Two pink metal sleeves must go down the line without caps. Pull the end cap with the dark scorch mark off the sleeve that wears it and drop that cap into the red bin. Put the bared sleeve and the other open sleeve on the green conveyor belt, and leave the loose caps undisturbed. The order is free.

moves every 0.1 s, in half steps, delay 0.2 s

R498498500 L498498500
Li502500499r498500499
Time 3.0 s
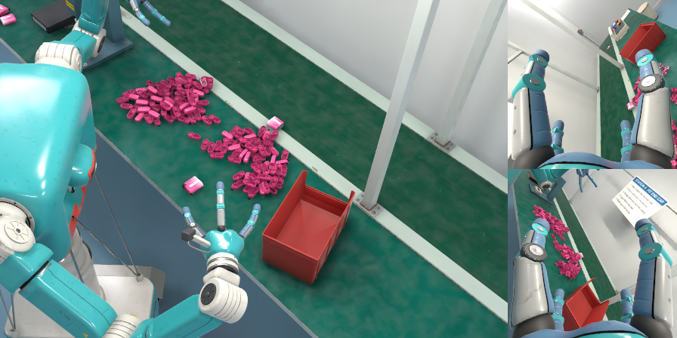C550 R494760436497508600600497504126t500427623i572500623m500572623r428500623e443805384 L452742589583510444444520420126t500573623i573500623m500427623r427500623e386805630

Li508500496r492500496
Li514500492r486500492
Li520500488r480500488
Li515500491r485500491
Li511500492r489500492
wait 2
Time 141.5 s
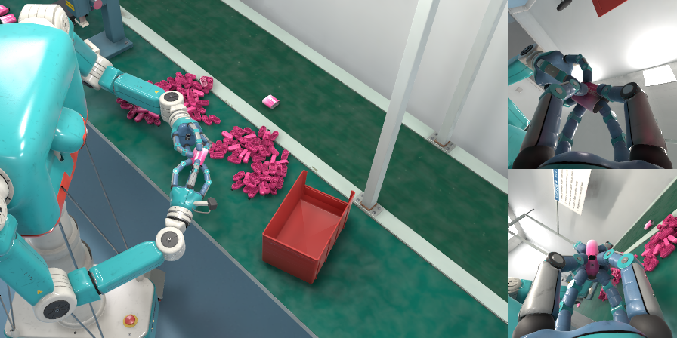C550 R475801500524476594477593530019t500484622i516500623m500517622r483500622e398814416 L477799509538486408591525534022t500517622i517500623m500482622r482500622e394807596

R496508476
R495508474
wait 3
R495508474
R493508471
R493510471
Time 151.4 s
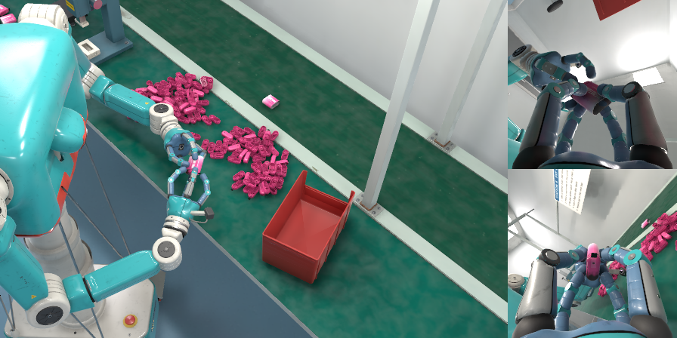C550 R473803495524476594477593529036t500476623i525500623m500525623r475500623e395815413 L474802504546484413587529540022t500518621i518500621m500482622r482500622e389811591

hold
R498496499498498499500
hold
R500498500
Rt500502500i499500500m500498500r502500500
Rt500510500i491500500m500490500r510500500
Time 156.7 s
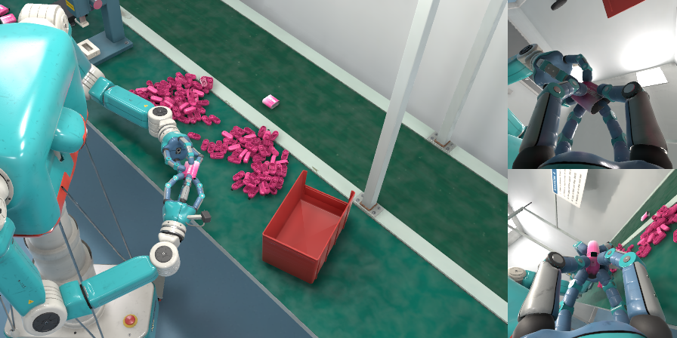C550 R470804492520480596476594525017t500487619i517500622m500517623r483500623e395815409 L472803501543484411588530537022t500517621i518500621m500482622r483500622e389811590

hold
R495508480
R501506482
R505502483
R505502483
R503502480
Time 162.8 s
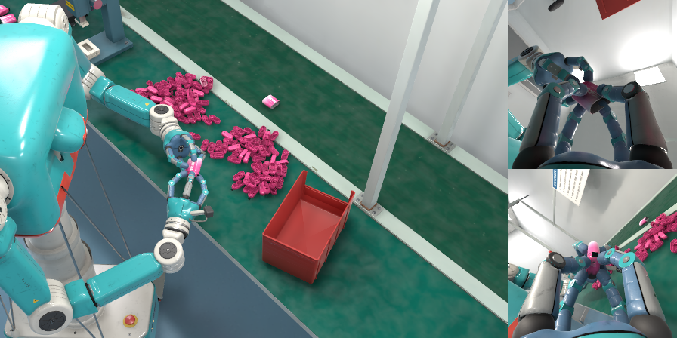C550 R472803493520481596486597522016t500488619i518500622m500517622r483500623e398814409 L474802503545483412587528539022t500517621i518500621m500482622r482500622e389811590

R498504491496502493500
R499504489500498506500
R499504489503494519500
R498502491503494526500
R498502491505494528500
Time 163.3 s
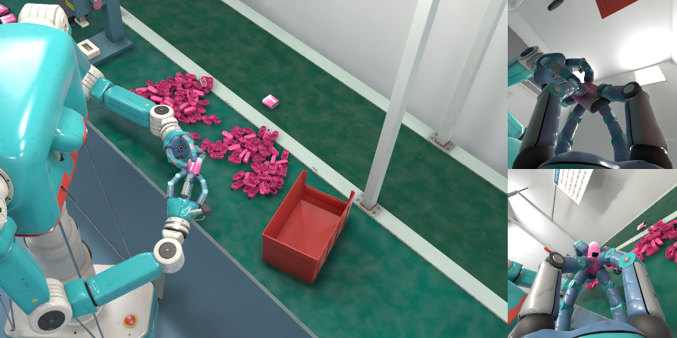C550 R472803493519481596490597521015t500488619i518500622m500516622r483500623e397814410 L474802503545483412588528539022t500517621i518500622m500482621r482500622e389811589

R498502491506494531500
R498502491506492531500
R496502491506492533500
R496500491504492530500 Lt500478485i467500474m500535471
R496500493502494521500
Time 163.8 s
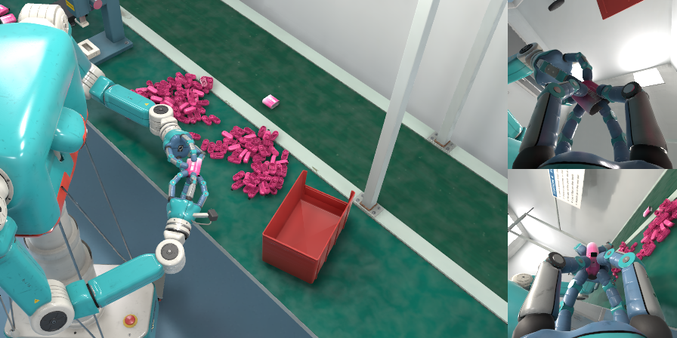C550 R473804493519479596464590526017t500488619i517500622m500517623r483500622e399814409 L473802503545484412587531539022t500516620i517500621m500481622r482500622e389811590

R496500493500496508500
R494500492496500493500 Li468499476m500536470r535500471
R494500492493504479500
R494500492493504473500
R496500493492502475500
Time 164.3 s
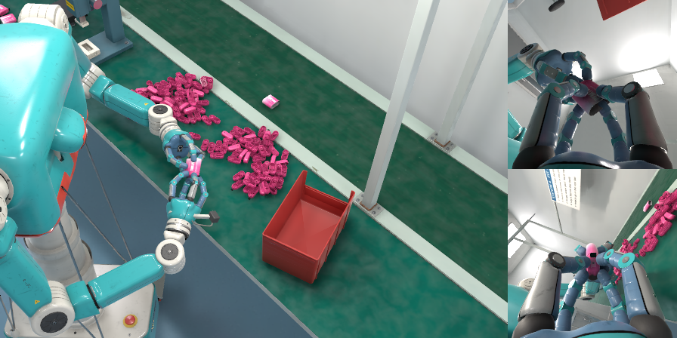C550 R473804493519480596461588526017t500488619i516500622m500518623r484500622e399813408 L473802503545484412587531539022t500516620i517500621m500481622r482500622e389810591

R498500493488492482500
R498500491486480490500 Lt500479487i467499475m500536470r535499471
R498500491485474496500
R498500491484474498500 Li467499474m500536469r535499471
R496502493486478496500 Li467499474r535499472
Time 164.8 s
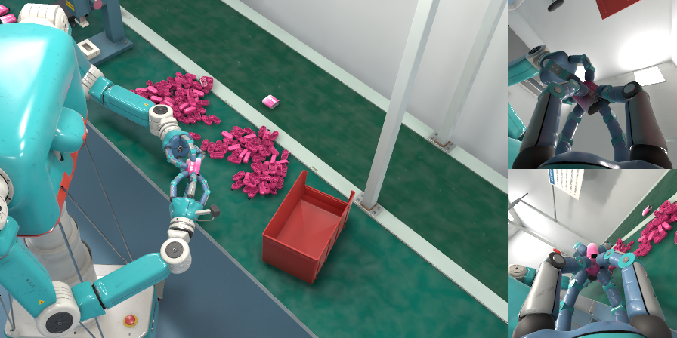C550 R473803493511485598474595517016t500488619i516500621m500518623r484500622e403812407 L473802503545483412587529539021t500516620i518500622m500481622r482500622e388811590

R493504494490484497500 Li467499474r535499472
R491504494t500519487i467500473 Li467498474m499536470r535499472
R491504494494492498500 Li467498474r535498472
Li467498474r535498472
Li467498474r535498472
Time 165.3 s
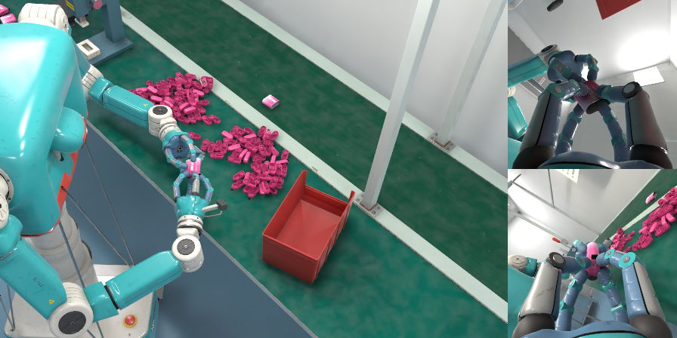C550 R474803493501491600473596509016t500489619i516500621m500518623r484500623e410809404 L473802503546483413587529540021t500516620i517500622m500481622r482500622e388811590

Li467498473m499536469r535498471
R495502497 Li467498473m499536469r535498471
R498498501t500515491i473500482m500470478r529500478 Li467498474m499536469r535498472
R501496504t500505497i490500495m500488494r511500494 Li467498474m499536469r535498472
R503494505t500499500i501500500m500501500r499500500 Li467498474m499536469r535498472
R501494504t500498500i502500500m500502500r498500500 Li467498474m499536469r535498472
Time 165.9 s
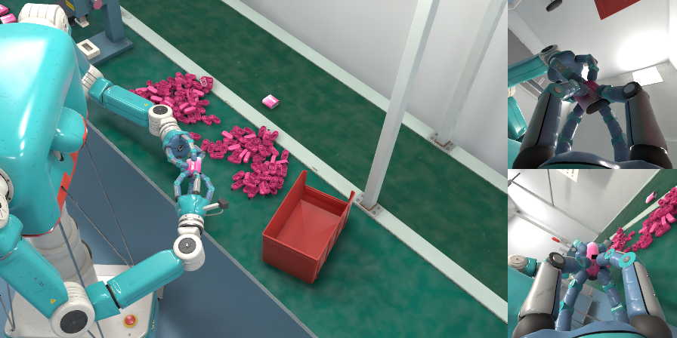C550 R474803493501491600473596508016t500489619i516500621m500518623r484500623e411808405 L473802503546483413587529540021t500516620i517500622m500481622r482500622e388811590

R499496502t500497500i503500500m500503500r497500499 Lt500480487i467498474m499536469r535498471
R499496496t500496500i503500500m500504500r497500500 Li467498474m499536469r535498471
R499496487t500500501i499500500m500500499r501500500 Li467497474m499536468r535498471
R499496479m500501500r499500501 Li467497474m499536468r535497471
R499498479t500498502i500500501r499500500 Li467497474m499536468r535497471
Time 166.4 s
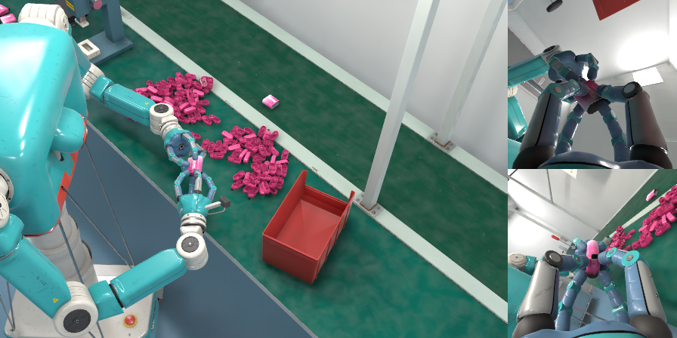C550 R475802493498493600473596506023t500485619i520500621m500522623r480500622e413807404 L474802504546483413587529540021t500516620i518500621m500481622r482500622e389811591

R499498487t500495503i502500502 Li467497474m499536468r535497471
Rt500494503r498500500 Li467497474m499536468r535497471
Rt500495502i502500501 Li467497474m499536468r535497471
Lt500480488i467497474m499536468r535497471
Rt500503500i497500500m500496500r503500500 Li467497474m499536468r535497471
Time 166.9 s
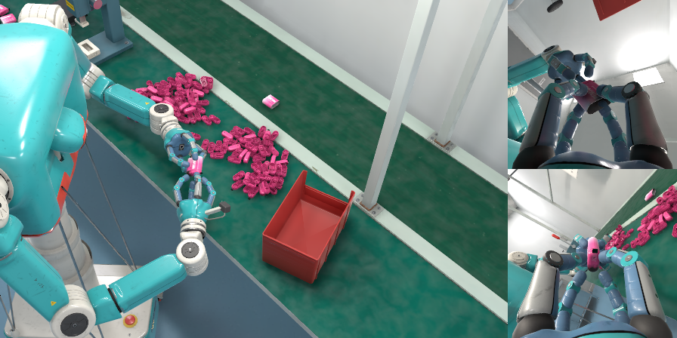C550 R475803490498493600474596506027t500481622i520500623m500522623r479500623e413807402 L474802504546484413587529540021t500516620i518500621m500481622r482500622e389811591

R496498499504504501500t500511500i489500500m500489500r511500500 Li467497474m499536468r535497471
R492502500508510502500m500488500r511500500 Li467497474m499536468r535497471
R487506501511514505500t500503499i495500498m500494498r506500498 Li467497474m499536468r535497471
R485506502513516506500t500512493i481500489m500480489r519500489 Li467497474m499536468r535497471
R485506502515518506500t500502499i496500498m500495498r505500498 Li467497474m499536467r535497471
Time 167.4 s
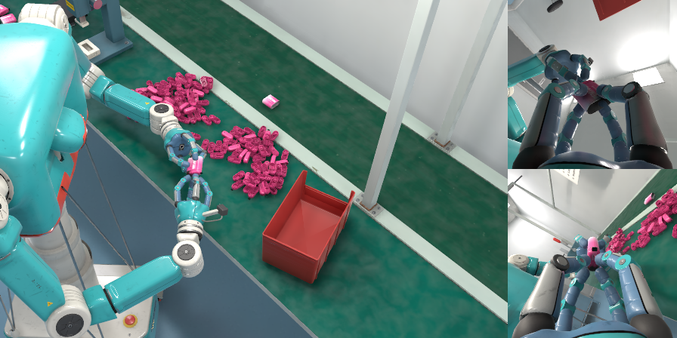C550 R474803490503489599473596511011t500489623i513500623m500513623r487500623e410809403 L474802504546484413587529540022t500517621i518500621m500481622r482500622e389811591

R487506503513518506500t500512494i483500491m500483490r517500491 Li467497474m499536467r535497471
R489506501512514503500t500519487i474500479m500473478r526500479 Li467497474m499536467r535497471
R492502500508510502500t500524481i468500470m500468469r532500470 Li467497474m499536467r535497471
Rt500497503i504500504m500503503r496500504 Li467497474m499536467r535497471
R498496501t500503498i493500496m500492495r507500496 Li467497474m499536467r535497471
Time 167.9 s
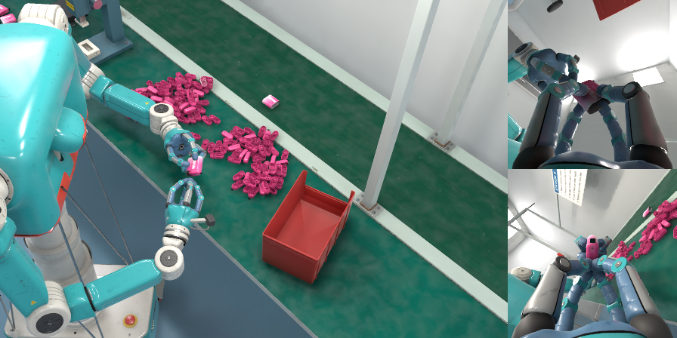C550 R471805490518478596471592527000t500494620i505500619m500506620r495500619e397814408 L474802504546484413587529540021t500517621i518500621m500482622r482500622e389811591

R500496508t500514491i480500485m500478484r521500485 Li467497474m499536467r535497471
R502494515t500502499i497500498m500496498r504500498 Li467497474m499536467r535497471
R502494515t500509495i486500492m500485491r514500492 Li467497474m499536467r535497471
R500494515t500516489i477500483m500476482r523500482 Lt500480488i468497475m499536467r535497471
R502492515t500498502i503500503m500502502r497500502 Li468497475m499536467r535497471
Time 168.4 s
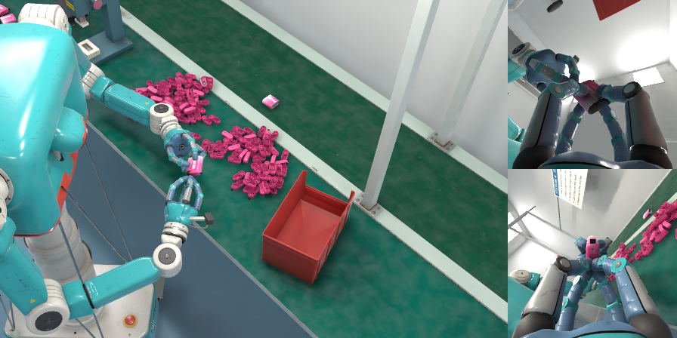C550 R471805492519478596471592527002t500492622i506500620m500507621r494500621e396814409 L474802504546484413587529540021t500517621i517500621m500482621r482500622e389811591

R502490517t500503498i496500498m500494497r505500497 Li468497475m499536467r535497471
R501490519t500509495i487500492m500486492r513500492 Li468497475m499536467r535497471
R501488521t500499501i502500501m500502502r497500502 Li468497476m499536468r535497472
R501488519m500503503 Li468497476m499536468r535497472
Rt500501500i499500500m500499500r500500501 Li468497476m499536467r535497471
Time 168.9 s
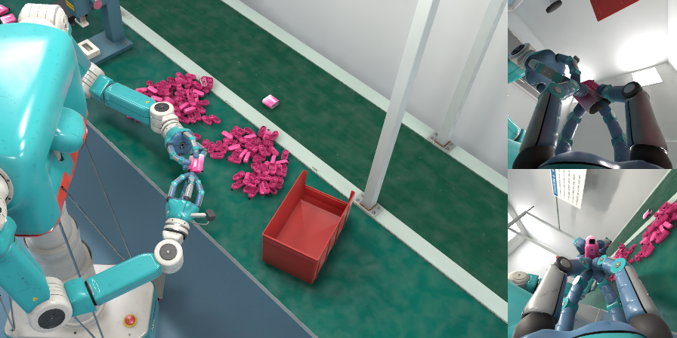C550 R472805494520478596471592527001t500493622i506500621m500507621r494500621e397814411 L475801505547484413586529541021t500517621i517500621m500482621r482500622e389810591

Rt500506497i491500495m500493496r507500497 Lt500477484i467500474m500534473
Rt500507496i489500494m500491495r509500496
Rt500505497i492500496m500493497r506500497
R499488518
R500488523
R501486525t500505498i492500496m500492497r506500497
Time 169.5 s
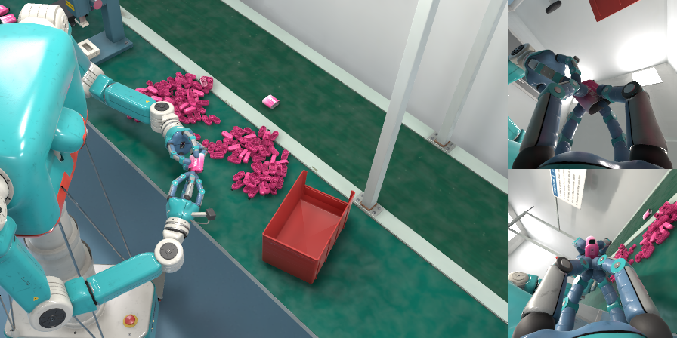C550 R472805495520478596471592527002t500492622i507500622m500507621r494500621e397814411 L475801506547484413586529541021t500517620i517500621m500482621r482500622e388810591

R501486527t500506497i491500495m500491496r508500496
R500484529t500507496i490500494m500490495
R500484531
R498484529502498499500t500507497
Rt500508496i488500493m500488494r510500495
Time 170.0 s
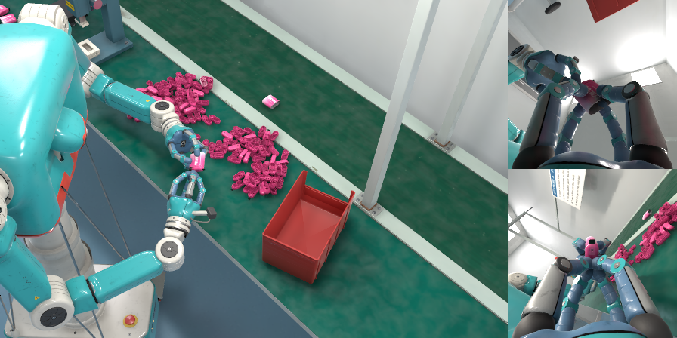C550 R473805496520479596471592527002t500492622i507500622m500507621r494500621e398814412 L475801507548484414586529542021t500517620i517500621m500482621r482500622e388810592

Rt500510495i486500492m500486493r512500493
hold
R499484527t500509495i487500492m500487493
R498484529i488500493m500487494r511500494
R500482531
R499482533
R501482535t500508496i489500494m500488495r510500495
R500480537
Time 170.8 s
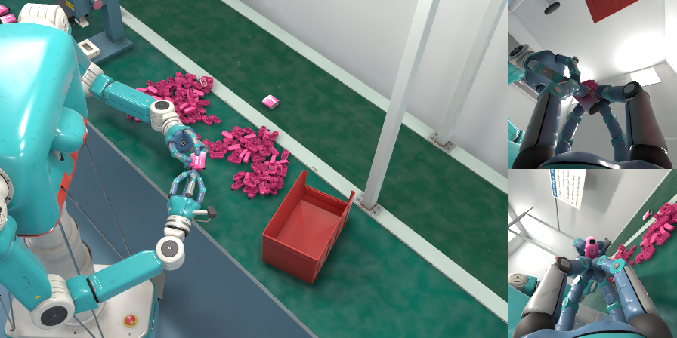C550 R473805496520478595471592527002t500492622i506500622m500507621r495500620e398814412 L476801507548484414586529542021t500517620i517500621m500482621r482500622e388810592

R500480539
Rm500489495
Rr509500495
hold
hold
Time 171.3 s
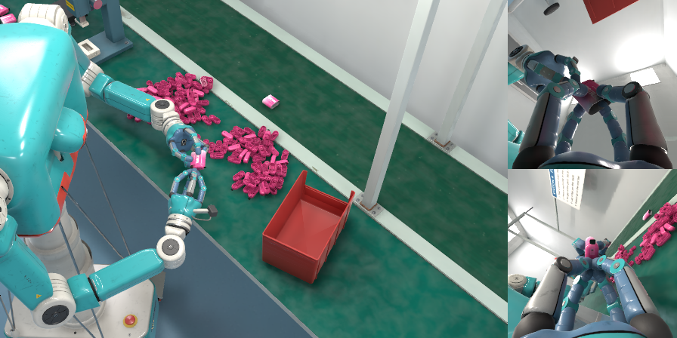C550 R473805497521478595471592527002t500492622i506500622m500507621r495500620e399814413 L476801508549484414586529543021t500516620i518500621m500482621r482500622e388810592

R496482522
R492486508t500507496i490500494
R492490498t500504497i495500496m500494497r504500497
R492494490t500498500i502500500m500501501r497500501
R494496484t500486501i516500501m500515502r484500502
R494498478t500480502i522500502m500521503r477500503
R495500480t500483501m500522501r480500502
